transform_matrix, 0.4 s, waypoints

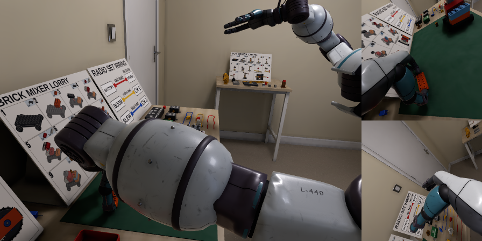R 482 -539 450, 97 7 -25, 1 -98 -22, 119, tips 21 -14 152, 30 130 154, 6 130 155. L 930 25 12, 1 0 -100, -8 100 0, 39, tips 22 -18 144, 22 -99 146, 9 -54 92. Base. Camera 825 539 414, -11 -93 -35, -99 11 4
right matrix: 0.256 0.013 0.967 0.482 -0.208 -0.976 0.068 -0.539 0.944 -0.218 -0.247 0.450; gripper: 0.119; thumb: 0.021 -0.014 0.152; index: 0.030 0.130 0.154; middle: 0.006 0.130 0.155
left matrix: -0.996 -0.083 0.015 0.930 -0.083 0.997 0.005 0.025 -0.015 0.004 -1.000 0.012; gripper: 0.039; thumb: 0.022 -0.018 0.144; index: 0.022 -0.099 0.146; middle: 0.009 -0.054 0.092
base: 0.000 0.000 0.000

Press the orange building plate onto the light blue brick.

right matrix: 0.257 0.013 0.966 0.482 -0.208 -0.976 0.068 -0.539 0.944 -0.218 -0.248 0.450
left matrix: -0.997 -0.082 0.013 0.930 -0.082 0.997 0.008 0.025 -0.014 0.007 -1.000 0.006; gripper: 0.033; thumb: 0.023 -0.021 0.142; index: 0.023 -0.095 0.143; middle: 0.009 -0.054 0.093
